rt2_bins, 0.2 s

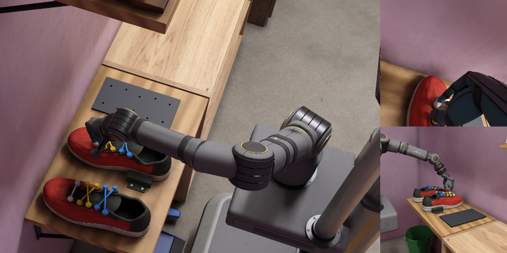R 549 119 100, -6 4 -100, 82 -56 -7, 8, tips 13 25 104, 12 55 106, 5 37 63. Base. Camera 217 901 1515, 7 -54 -84, -95 -30 11

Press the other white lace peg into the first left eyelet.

0 128 127 125 128 128 128 231 128 128 128 128 127 128 128 128 128 128 128 128
